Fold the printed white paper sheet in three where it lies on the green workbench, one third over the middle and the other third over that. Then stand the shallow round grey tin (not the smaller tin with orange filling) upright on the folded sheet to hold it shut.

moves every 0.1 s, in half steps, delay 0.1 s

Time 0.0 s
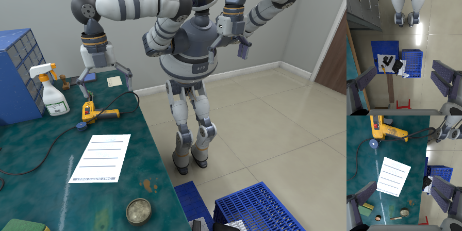C536 R446571384500600500594500535120e503517420 L547563421500600500594500535120e602516457

hold
R498492501e483456526 L498492501e487458528
R498476504499500498500e449394566 L498476504499500498500e457396570
R498456504e419358590 L498456504e429362595
R500454500497500500500e411374584 L500454503e421378586
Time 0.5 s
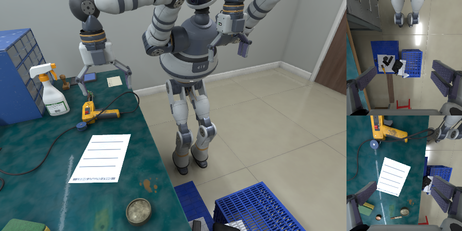C536 R446568384501600500594499535120e499508425 L546560421501600500594499535120e599507463

R503470495498500501500e432418552 L503470495e438422554
R503494495501500502500e463466522 L505494493501500502500e466466522
Re487494503 L502504496
R502504499
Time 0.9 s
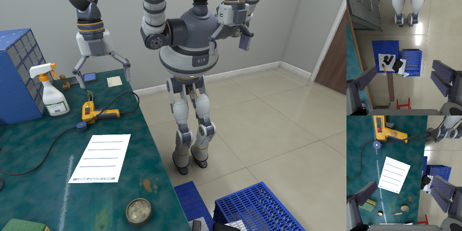C536 R446564384500600500594500535120e485490437 L547555421500600500594500535120e587490475

R500498500
hold
hold
hold
R503506497504498502500
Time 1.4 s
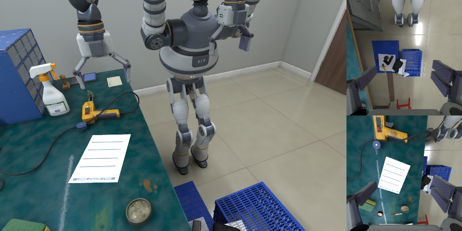C536 R446564384500600500594500535120e485490437 L547555421500600500594500535120e586490475

R508518493508494503500e497506487
R515534487514492507500e490512480
R521546479516490510500e487516474
R527556473516486512500e487526464
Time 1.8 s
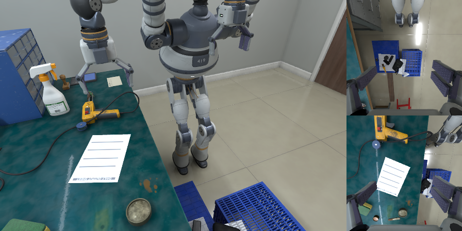C536 R448568382497600507592500538120e484492434 L547555421500600500594500535120e586490475

R535562464515482514500e484530461
R542570457512480514500e480536456
R552572447508480512500e476540455
R561572436501480510500e473548452
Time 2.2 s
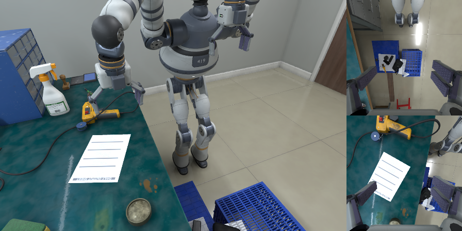C536 R455581374486598516587504550120e481498426 L547555421500600500594500535120e586490475

R571570427490482506500e473550454
R580566416480486502500e470552460
R585552409472492495500e465552464
R584538402467498489500e464556465
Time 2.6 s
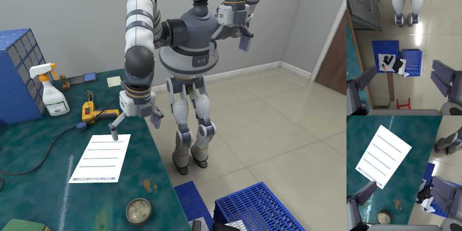C536 R470595359480598508580512558120e477508417 L547555421500600500594500535120e586490475

R577522397461506483500e462556469
R565506395457516479500e459554475
R548490397456524475500e460550479
R526476397456530475500e458546486
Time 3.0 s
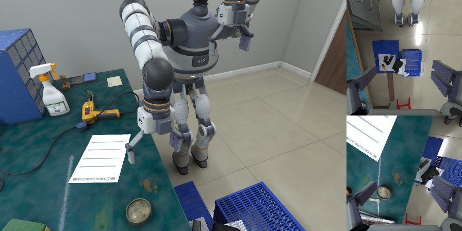C536 R484599339489598485586517549120e471520410 L547555421500600500594500535120e587490475

R503470404459534475500e458544489
R483464411462536475500e459538493 Le497496503
R466468426468536475500e462536496
R457462436470534478500e466524498
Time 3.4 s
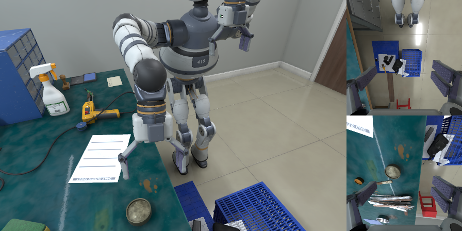C536 R484593321499593462597511523120e464531407 L547555421500600500594500535120e587491474

R454478450477530483500e472524501
R459478459481526487500e480516502
R469486474486518491500e483512502
R481490485490510495500e487504503
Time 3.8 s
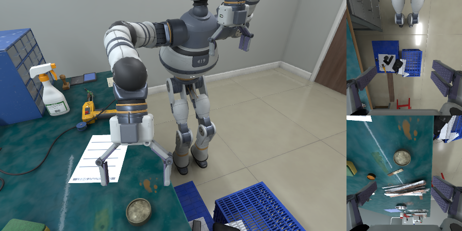C536 R476588312500586449600502502120e459535406 L547555421500600500594500535120e586490475

R492498494496504498500e493502504
hold
hold
hold
R500506500500500500481 L507500502
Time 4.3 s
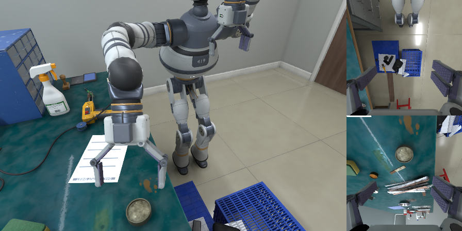C536 R474587311500585447600500499120e458536407 L547555421500600500594500535120e586490475

R498540501 L536500514e543500510
R500578503500500500462 L571500526e585508515
R500600503 L590500533e612522518
R500602503500500500471 L596500536e615534519
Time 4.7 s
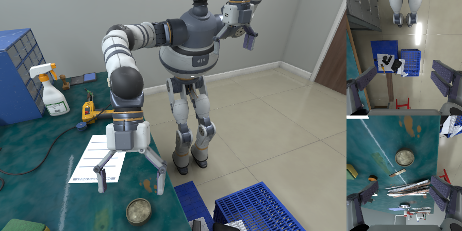C536 R474594311500585447600500499107e457539406 L553555423500600500594500535120e595490477

R500580503 L594500534e612544518
R501554502 L594500534e606552521
R501530502 L596500536e596556525
R500522500500500500476 L596500536e583550536
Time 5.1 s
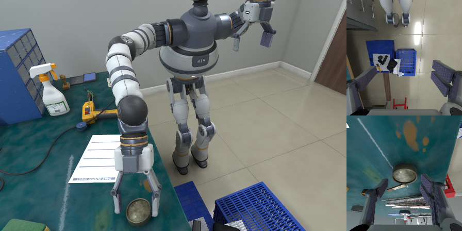C536 R474611311499585447600500499078e457546405 L572555430499600499594501535120e617499481

R497512500 L594500534
L587500532
L555500521
L524500509
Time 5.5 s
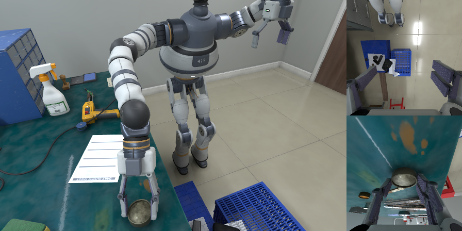C536 R475613311500585447600499499060e458547405 L591555437499600499594501535120e632507490

R490508501501500502492
hold
hold
hold
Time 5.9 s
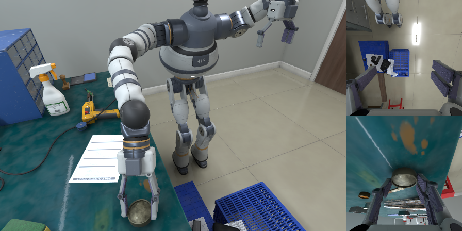C536 R475613311500585447600500499060e458547405 L594555438500600500594500535120e633508492

hold
L496498495
hold
L497498497
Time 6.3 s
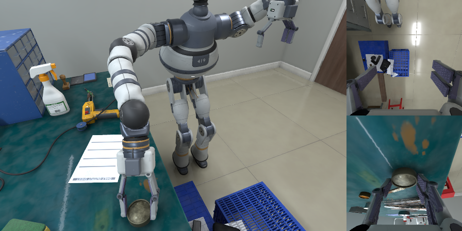C536 R475613311500585447600500499060e458547405 L594555438500600500594500535120e633507492

hold
hold
R494492500
R490474504
R474450525
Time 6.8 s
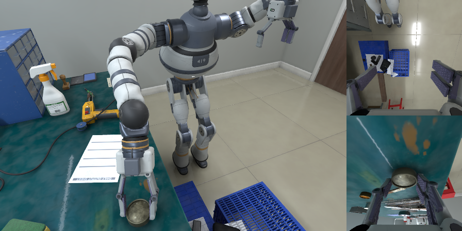C536 R474612311499585447600500499060e458547405 L593555438500600500594500535120e633507492

R457436554
R441444576e392450555
R435462581 L498500501
R434482582
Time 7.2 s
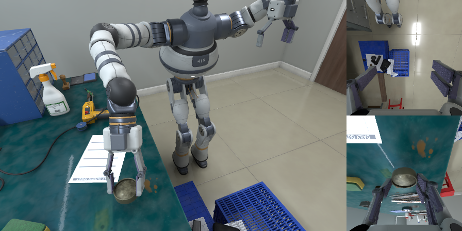C536 R465601322499584446600500499060e443537412 L593555438500600500594500535120e633507492

R431496588
R428502590
R429502589
R431504588
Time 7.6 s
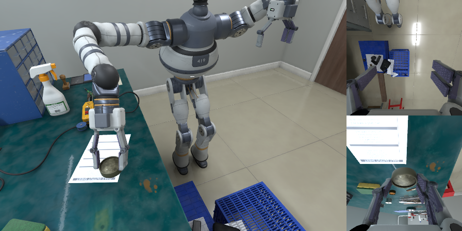C536 R451600339500584446600500499060e423538427 L593555438500600500594500535120e633507492

R431504588
R434504582e448590589
R440504574e464576583
R456504552
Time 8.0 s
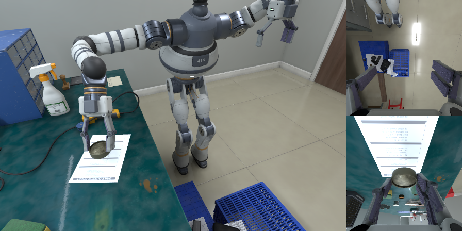C536 R438600356500584446600499500060e409553446 L593555438500600500594500535120e633507492

R474502528
R491498508
hold
hold
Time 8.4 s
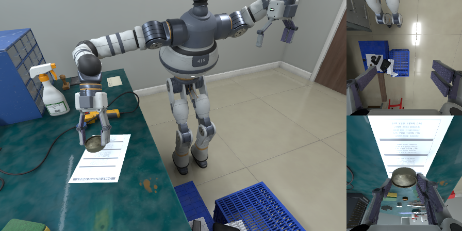C536 R433601361500585447600500499060e407559453 L593555438500600500594500535120e633507492

hold
R501524504
R504548507
R504554507
R501542504
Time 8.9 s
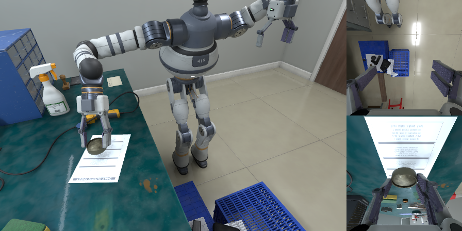C536 R433605362499585447600500499060e407560454 L593555438500600500594500535120e633507492

R500528503
R500520500500500500510
hold
R500502500
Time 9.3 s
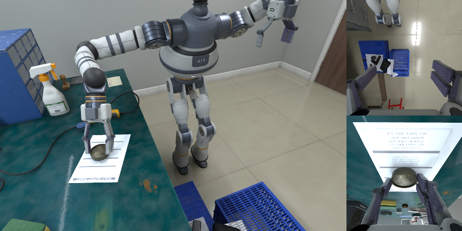C536 R434612362499585447600500499060e407560454 L593555438500600500594500535120e633507492

hold
hold
hold
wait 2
R500508500499500490500
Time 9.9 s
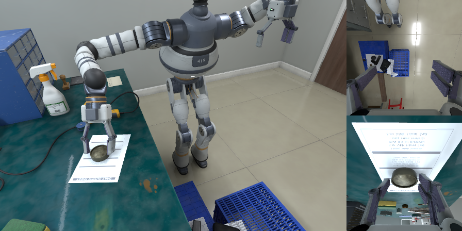C536 R434612362499585447600500499070e406560455 L593555438500600500594500535120e633507492

R497516500500500482500
hold
hold
R500502500
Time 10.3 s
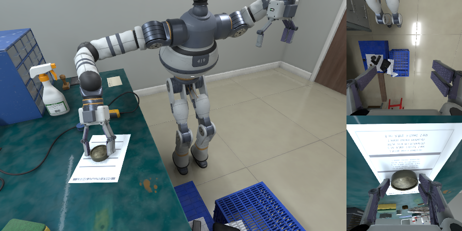C536 R433614362506585447600492499070e406562456 L593555438500600500594500535120e633507492

R500502500500500500500
hold
R507502502500498500500
R517504507500494500500
R531504510500490500500
R546504513502486499500
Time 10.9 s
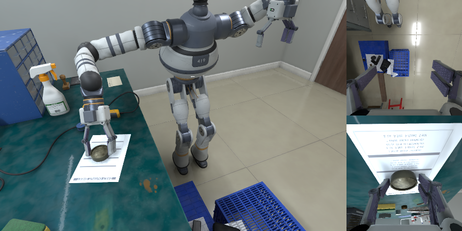C536 R434614363507584447600492501070e406562456 L593555438500600500594500535120e633507492

R562504512502482499500
R576504516502476499500
R584504519502474499500
R587504520502474499500
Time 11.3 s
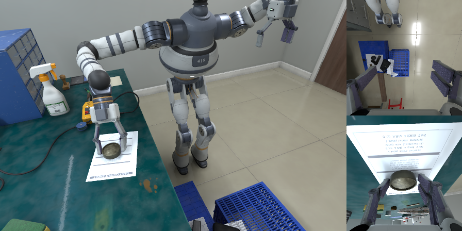C536 R445614365513584448599492512070e406561455 L593555438500600500594500535120e633507492

R580504518502476499500
R563504514502480499500
R550504512502482499500
R545504511500484500500
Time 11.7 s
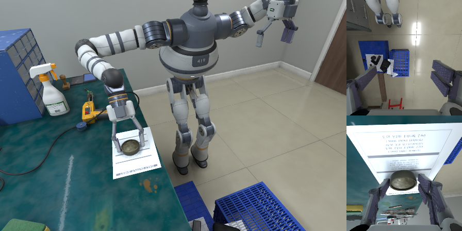C536 R460614369521584451596492527070e408557450 L593555438500600500594500535120e633507492

R536504511500488500500
R521504506
hold
hold
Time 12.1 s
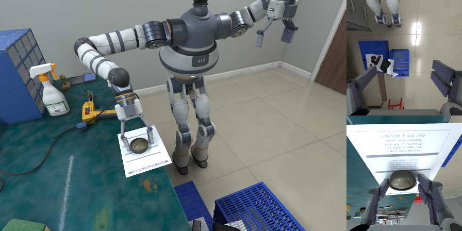C536 R466614370524584452594492534070e408555448 L593555438500600500594500535120e633507492

hold
R509472508501502510504
R515444517501506523500
R522440528500510543503
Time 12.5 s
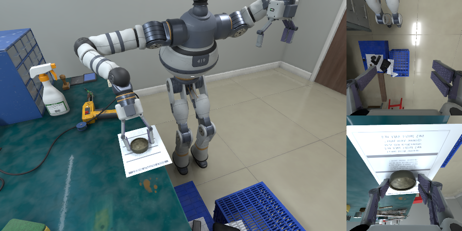C536 R467613371523585453594494534069e409555447 L593555438500600500594500535120e633507492

R526462538501512555500
R530474543499514565500
R530478546500516567489
R530484546500516567500
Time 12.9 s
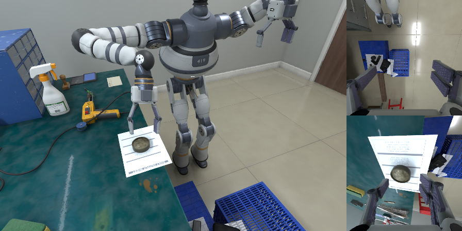C536 R472604378489587452593526527073e417542433 L593555438500600500594500535120e633507492

R530494546500516567494
R533502546501516568500e703444409
R534504547500516567493e718458436
R534502547500516567500e725472467
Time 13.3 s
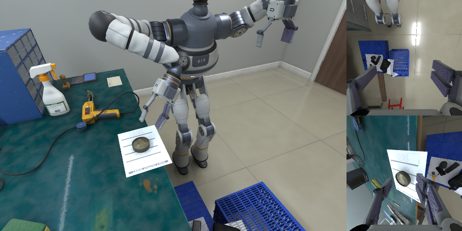C536 R477603387447572455574565517058e449527412 L593555438500600500594500535120e633507492

R532502549500516567494e719498494
R531506547500516564500e707522517
R530516546501514558500e679546531
R515556535501510537500e637564531
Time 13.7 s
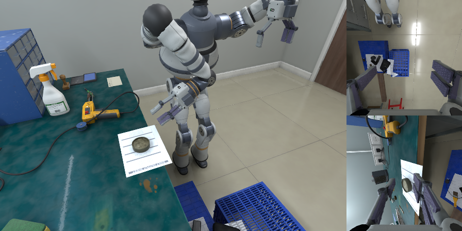C536 R483604396416540462539591511044e492526409 L593555438500600500594500535120e633507492

R494592524
R463574501
R443528486
R454486484
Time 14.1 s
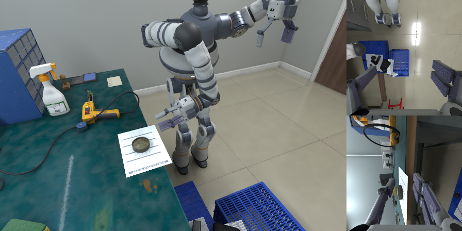C536 R482617401409525467523597509044e510540412 L593555438500600500594500535120e633507492

R478468493
R490464495
R488470492500500500500
R471482483e472484493
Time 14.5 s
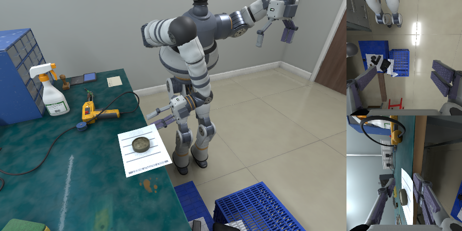C536 R476612399410526466525596509044e506534412 L593555438500600500594500535120e633507492

R455492473
R445500468
R444500467
R445500468
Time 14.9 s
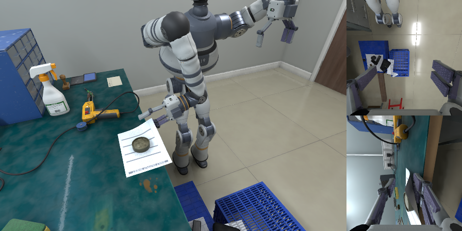C536 R468610394409526466524597509044e500531410 L593555438500600500594500535120e633507492

R451498471498500504500e471498491
R472492480493500517500e499524493
R495488486488498529500e530544498
R509486486488498532500e541550501
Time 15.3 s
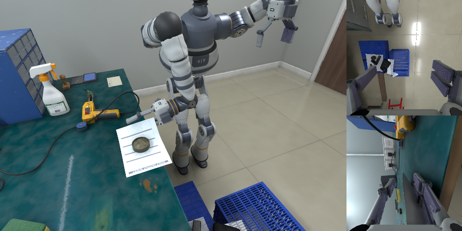C536 R459609388408521466520598508044e495531408 L593555438500600500594500535120e633507492

R512488484490498528500
R510492478492496518500
R510494475495492510500
R509498474
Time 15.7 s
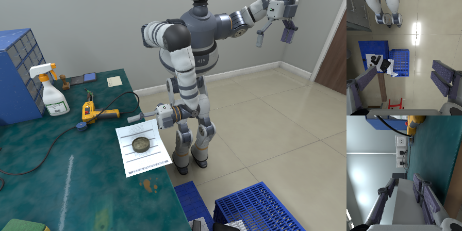C536 R460607385407502464502600500044e502540409 L593555438500600500594500535120e633507492

R507500472
R504502480
R502500496
R496500522500502500500
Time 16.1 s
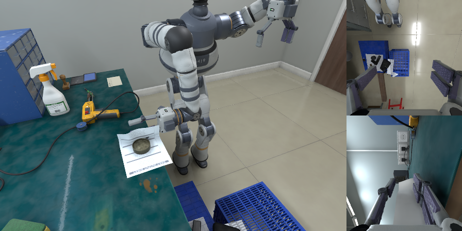C536 R462607380407500462500600500044e503541409 L593555438500600500594500535120e633507492

R491498545500506500500e519492510
R492502558
R500502564
R523504565502502496500
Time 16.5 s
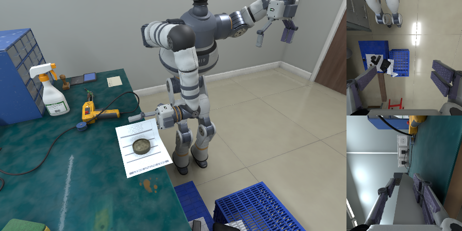C536 R461607387407500464500600500044e506540410 L593555438500600500594500535120e633507492

R547504562503502492500
R568502552505502488500e525486516
R578502543505502485500
R583502534507502483500
